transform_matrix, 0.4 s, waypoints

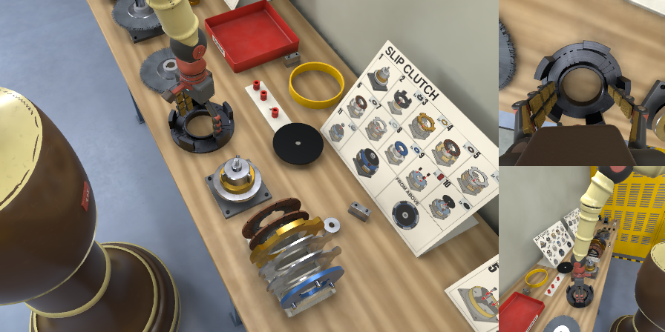R 446 286 30, 0 0 -100, 66 -75 0, 110. Base. Camera 506 -465 962, 5 53 -84, 99 -10 0
matrix: 0.755 0.656 0.000 0.446 0.656 -0.755 -0.001 0.286 -0.001 0.001 -1.000 0.030; gripper: 0.110
base: 0.000 0.000 0.000

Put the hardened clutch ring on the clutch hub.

matrix: 0.756 0.655 0.003 0.447 0.655 -0.756 0.001 0.287 0.003 0.002 -1.000 0.020
